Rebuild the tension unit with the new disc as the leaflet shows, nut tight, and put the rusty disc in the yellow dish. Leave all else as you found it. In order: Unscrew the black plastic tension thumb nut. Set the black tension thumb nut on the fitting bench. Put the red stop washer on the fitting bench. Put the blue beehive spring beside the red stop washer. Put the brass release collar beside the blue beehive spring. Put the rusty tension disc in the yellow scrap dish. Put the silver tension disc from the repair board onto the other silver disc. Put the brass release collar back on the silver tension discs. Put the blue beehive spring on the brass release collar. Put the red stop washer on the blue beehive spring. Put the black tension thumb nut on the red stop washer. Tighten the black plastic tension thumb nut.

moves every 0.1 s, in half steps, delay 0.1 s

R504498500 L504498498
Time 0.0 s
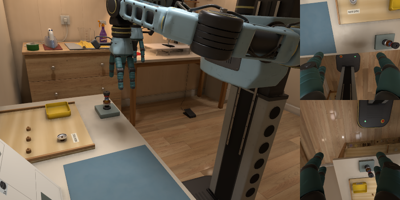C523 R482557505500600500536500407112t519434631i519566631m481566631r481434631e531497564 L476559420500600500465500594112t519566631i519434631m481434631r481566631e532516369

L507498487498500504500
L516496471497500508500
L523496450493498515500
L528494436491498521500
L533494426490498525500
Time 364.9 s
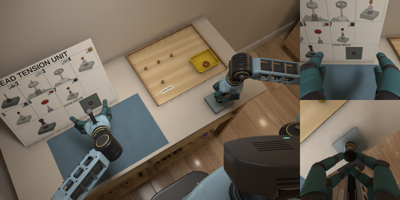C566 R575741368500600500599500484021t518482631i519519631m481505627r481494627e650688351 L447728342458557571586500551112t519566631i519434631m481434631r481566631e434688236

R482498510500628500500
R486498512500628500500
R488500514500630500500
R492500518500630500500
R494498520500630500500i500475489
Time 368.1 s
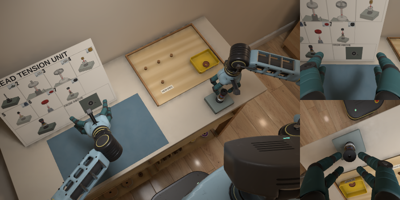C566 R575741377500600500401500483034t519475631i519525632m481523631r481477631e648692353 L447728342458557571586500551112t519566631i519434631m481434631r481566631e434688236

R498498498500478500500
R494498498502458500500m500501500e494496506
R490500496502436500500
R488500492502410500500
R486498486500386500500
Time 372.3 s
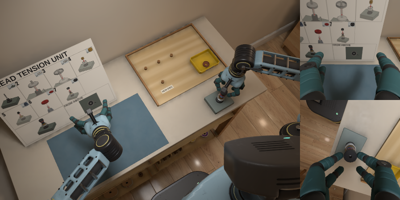C566 R579741376500600500418500558027t519479631i519522632m481521631r481478631e651687350 L447728342458557571586500551112t519566631i519434631m481434631r481566631e434688236

Rt500501500i500497499m500499500r500502500
Rt500506498i500488496m500490497r500509497
Rt500511495i500479492m500483493r500516493
Rt500515493i500475489m500480490r500520490
R500498498t500514494i500476490m500486493r500514493
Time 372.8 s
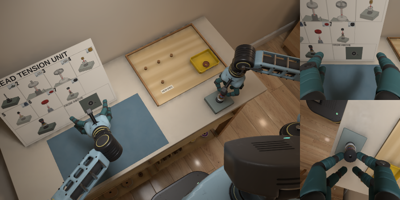C566 R579741376500600500418500558022t519481631i519520631m481510629r481489629e651687350 L447728342458557571586500551112t519566631i519434631m481434631r481566631e434688236

Rt500515494i500475489m500490495r500511495
Rt500515495
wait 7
R502496496500512500500
R504496494500526500500
R506496492500548500500
R508496490500568500500
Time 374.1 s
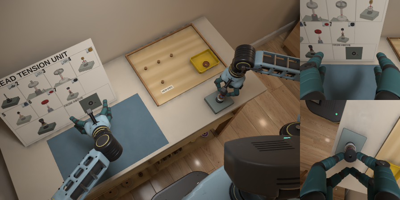C566 R579741376500600500421500562021t518482631i519520631m481505627r481494627e652687350 L447728343458557571586500551112t519566631i519434631m481434631r481566631e435688236

R510496486500590500500
R510498482500608500500
R508498480500620500500
R504498478500626500500
R502498476500628500500
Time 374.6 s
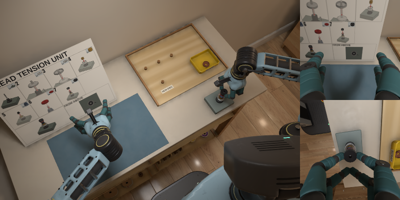C566 R581741374500600500468500595021t518482631i519520631m481505627r481494627e653685349 L447728342458557571586500551112t519566631i519434631m481434631r481566631e435688236

R498498476500628500500
R494498478500628502500
R490498480498630502500
R486498480498630502500
R484498482498630500500
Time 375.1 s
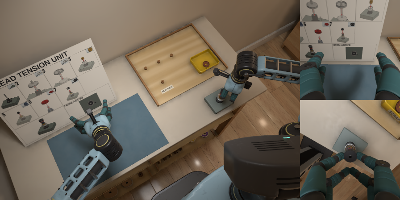C566 R580741370500600500551500586021t518482631i519520631m481505627r481494627e654685348 L447728342458557571586500551112t519566631i519434631m481434631r481566631e435688236

R482498486500628500500
R482498490500628500500e484508514
R480498492500628500500
R480498496500630500500
R480498500500630500500
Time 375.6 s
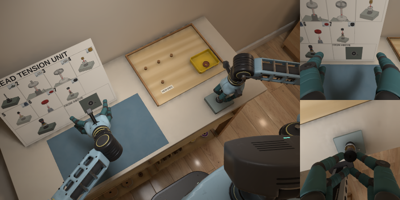C566 R577741368500600500598500518021t518482631i519520631m481505627r481494627e652687350 L447728343458557571586500551112t519566631i519434631m481434631r481566631e435688236

R480498504500630500500
R482498506500628500500
R484498510500628500500
R486498514500628500500
R488498516500630500500
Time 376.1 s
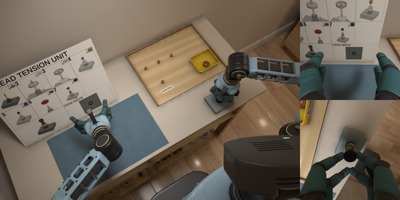C566 R573741369500600500578500437021t519482631i519520631m481505627r481494627e648690353 L447728343458557571586500551112t519566631i519434631m481434631r481566631e435688236

R490498518500630500500
R494498518500630500500
R498498518500628500500
R500498520500628500500
R504498518500628500500
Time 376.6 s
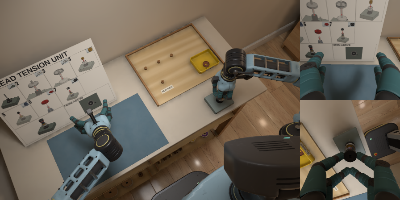C566 R571741373499600500503500400021t519482631i519520631m481505627r481494627e646692354 L447728343458557571586500551112t519566631i519434631m481434631r481566631e434688236

R508498518500628500500
R512498516500630500500
R514498512500628500500
R516498508500616498500
R514498506500602500500
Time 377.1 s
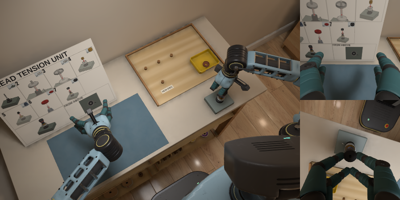C566 R573741376499600500426499432021t519482631i519519631m481505627r481494627e646693354 L447728342458557571586500551112t519566631i519434631m481434631r481566631e435688236

R512498502500580500500
R510498500500562500500
R506498498500538500500
hold
R502498498500508500500
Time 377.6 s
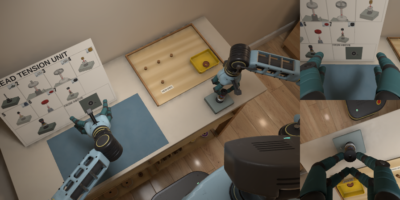C566 R575741377500600500402500480021t518482631i519519631m481505627r481494627e648692353 L447728342458557571586500551112t519566631i519434631m481434631r481566631e434688236

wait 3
Rt500508498i500487496m500495498r500505498
Rt500499500i500499500m500499500r500499500
Rt500498500i500502500m500502500r500498500
Rt500496500i500504500m500504500r500496500
Rt500494500i500506500m500512502r500490502
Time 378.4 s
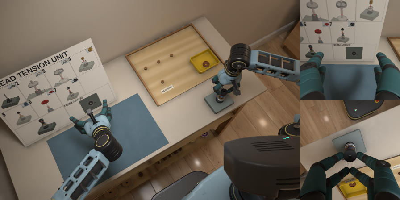C566 R576741377500600500401500483026t518479631i519521631m481507627r481492627e648692352 L447728342458557571586500551112t519566631i519434631m481434631r481566631e435688236

Rt500494500m500514503r500487503
Rt500498500i500502500m500513503r500488503
Rm500509502r500492502
Rr500495501
Ri500499500m500503501
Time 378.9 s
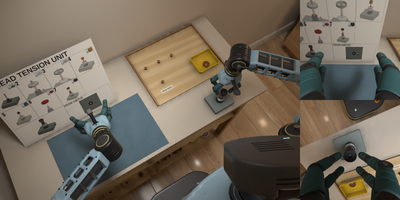C566 R576741377500600500401500483035t518474631i519526632m481522630r481478631e648692352 L447728342458557571586500551112t519566631i519434631m481434631r481566631e434688236

R498500498500492500500
R496498498500478500500
R492498496500458500500m500501500r500499500e492498506
R490498494500436500500
R486500492502410500500
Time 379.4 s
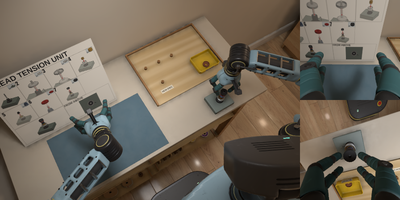C566 R575741377500600500404500470034t518475631i519525632m481525631r481476631e648692353 L447728342458557571586500551112t519566631i519434631m481434631r481566631e435688236

R484500488502386500500
R484500484502368500500
R486498480500360500500
R488498478500356500500
R492498476500354500500
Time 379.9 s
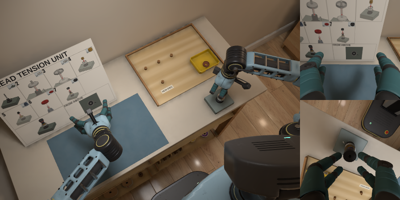C566 R572741375500600500453500412034t518475631i519525632m481525631r481475631e646692354 L447728342458557571586500551112t519566631i519434631m481434631r481566631e435687236

R498498474500352500500
R504498472500352500500
R508498474500352500500
R512500476500354500500
R516500480500354500500
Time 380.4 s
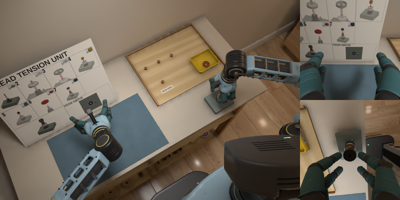C566 R572741370500600500548500412034t518475631i519525632m481525631r481475631e646692354 L447728342458557571586500551112t519566631i519434631m481434631r481566631e435687236

R520500484500354500500
R524500488500352500500
R524498492500352502500
R526498496500352502500
R526498500500352500500
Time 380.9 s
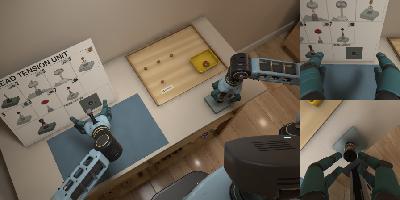C566 R576741368500600500600500491034t518475631i519525632m481525631r481475631e650689351 L447728342458557571586500551112t519566631i519434631m481434631r481566631e435687236

R524500506502354500500
R522500510502354500500
R520500514500354500500
R516500516500352500500
R512498520500352500500
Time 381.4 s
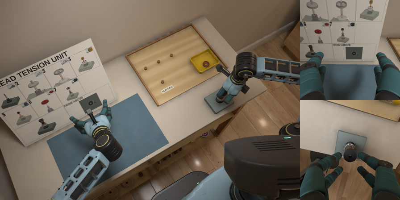C566 R580741369500600500563500577034t518475631i519525632m481525631r481475631e653686349 L447728342458557571586500551112t519566631i519434631m481434631r481566631e435687236

R506498522500352500500
R502500522500352500500
R498500522500352500500
R494500520502360500500
R492500518502374500500e490502512
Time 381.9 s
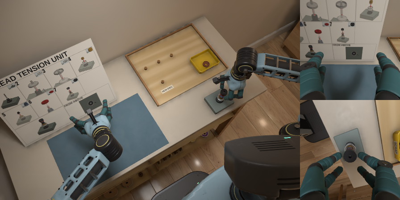C566 R581741374500600499470501595034t518475631i519525632m481525631r481475631e653686349 L447728342458557571586500551112t519566631i519434631m481434631r481566631e435687236

R492500514502396500500
R492498510500418500500
R494498506500444500500
R498498502500468500500
hold
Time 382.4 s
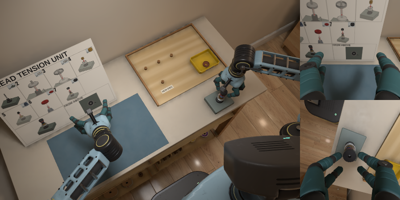C566 R579741377500600500421500561034t518475631i519525632m481525631r481475631e651686351 L447728342458557571586500551112t519566631i519434631m481434631r481566631e434688236

hold
hold
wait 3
Rt500510500i500494499m500490500r500510500
R498500496
Rt500505500i500494500m500495500r500504500
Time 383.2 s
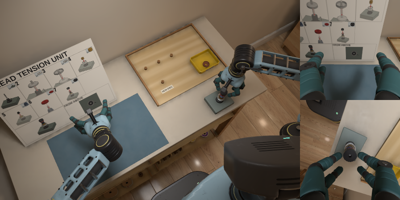C566 R579741377500600500418500558031t518477631i519524631m481523631r481477631e651686351 L447728342458557571586500551112t519566631i519434631m481434631r481566631e435688236

Rt500500499i500498500m500496500r500503500
Rt500507497i500492497m500493497r500507497
Rt500513495i500484494m500485494r500516494
Rt500518494i500478491m500480491r500520491
Rm500485493r500515493
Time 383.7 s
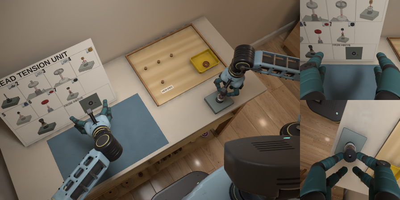C566 R579741376500600500418500558022t518481631i519520631m481511629r481489629e651687351 L447728343458557571586500551112t519566631i519434631m481434631r481566631e435688236

Rm500490495r500510495
Ri500478491
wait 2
R500498496500512500500
R502498496500526500500
R504498492500548500500
R506498490500566502500
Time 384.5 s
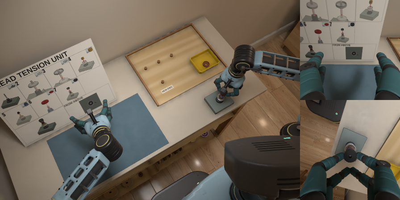C566 R579741376500600500421500561021t518482631i519520631m481506627r481494627e651687351 L447728343458557571586501551112t519566631i519434631m481434631r481566631e435688236

R508498486500588502500
R508498482500606500500
R506498480500618500500
R504498476500622500500
R500498476500624500500
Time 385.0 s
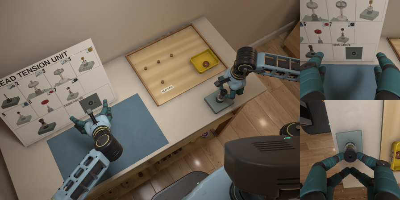C566 R581741374500600500467500594021t518482631i519520631m481506627r481494627e653685349 L447728342458557571586501551112t519566631i519434631m481434631r481566631e434688236

R496498476500624500500
R494498478500624500500
R492496478500626500500
R488496480500626500500
R486496482500626500500
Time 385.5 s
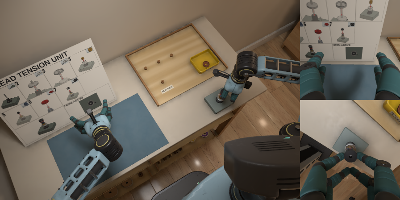C566 R580741370500600500547500588021t518483631i519520631m481506627r481494627e654685348 L447728342458557571586500551112t519566631i519434631m481434631r481566631e434688236

R484496486500624500500
R482496488500624502500
R480496490500624500500
R480496494500624500500
R480496496500614500500
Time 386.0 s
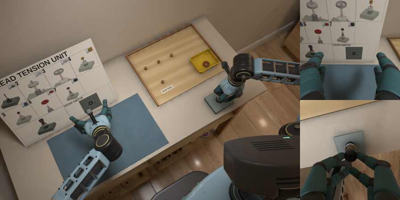C566 R577741367500600500597500525021t518483631i519521631m481506627r481494627e652687350 L447728343458557571586500551112t519566631i519434631m481434631r481566631e435688236

R484498498500600500500
R488498498500578500500
R492496498500558500500t500514494i499476490
R494496498500538500500
hold
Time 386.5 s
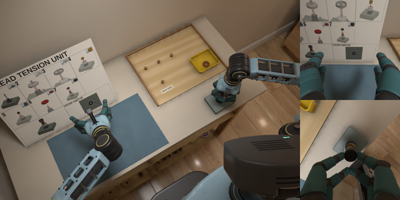C566 R574741368500600500593500462021t518483631i519520631m481506627r481494627e649690352 L447728343458557571586500551112t519566631i519434631m481434631r481566631e435688236

hold
hold
hold
hold
R500498496502504500500
R498498496502510500500
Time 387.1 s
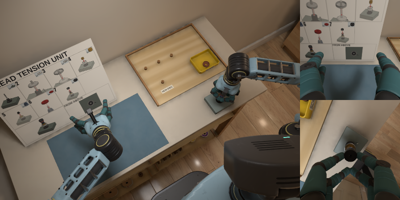C566 R574741368500600499589500454021t518482631i519520631m481506627r481494627e648691352 L447728343458557571586501551112t519566631i519434631m481434631r481566631e435688236

R498496498500518500500
R498496498500526500500e496496504
R496496500500536500500
R496496500500544500500
R494496502500548500500
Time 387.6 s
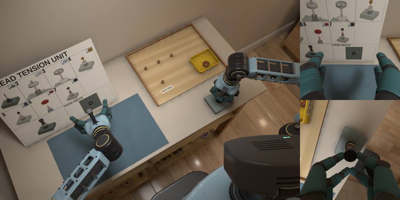C566 R573741368500600500582500443021t518482631i519520631m481506627r481494627e648690353 L447728343458557571586501551112t519566631i519434631m481434631r481566631e435688236

R494496502500550500500
R494496502500550500500
R494498502500552500500
R494498502500552500500
R494498504500552500500
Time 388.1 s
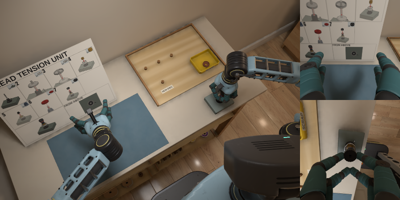C566 R572741370499600500559500420021t518482631i519520631m481506627r481494627e647691354 L447728343458557571586501551112t519566631i519434631m481434631r481566631e435688236

R496498504500552500500
R496498504500552500500
R496498504502552500500
R498498506500552500500
R498498506500552500500
